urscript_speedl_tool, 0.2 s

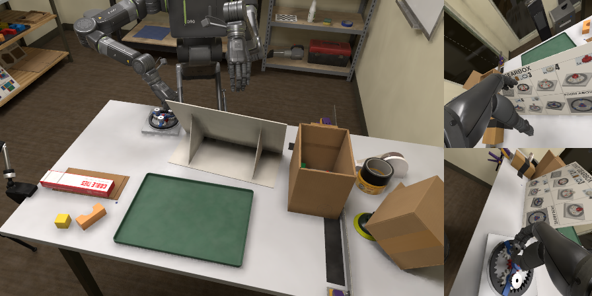R -210 804 1122, -1 100 1, 86 2 -52, 16, tips 14 32 124, 24 63 125, 6 62 124, -10 42 56, -22 42 51. L 49 566 980, 0 100 0, -11 0 99, 96, tips 15 12 123, 21 -106 124, 4 -106 125, -13 -107 122, -28 -104 102. Base. Camera 871, 1 67 74, 100 -2 0

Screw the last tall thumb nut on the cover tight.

speedl(in_tool([0.002, 0.000, 0.000, 0.00, 0.02, 1.74]), a=5) # right
rq_move(253) # right
set_thumb([0.000, 0.000, 0.000]) # right
set_index([0.000, 0.000, 0.000]) # right
set_middle([0.000, 0.000, 0.000]) # right
set_ring([0.000, 0.000, 0.000]) # right
set_little([0.000, 0.000, 0.000]) # right
speedl(in_tool([0.000, 0.000, 0.000, 0.00, 0.00, 0.00]), a=5) # left
rq_move(0) # left
set_thumb([0.000, 0.000, 0.000]) # left
set_index([0.000, 0.000, 0.000]) # left
set_middle([0.000, 0.000, 0.000]) # left
set_ring([0.000, 0.000, 0.000]) # left
set_little([0.000, 0.000, 0.000]) # left
set_base([0.000, 0.000, 0.00])
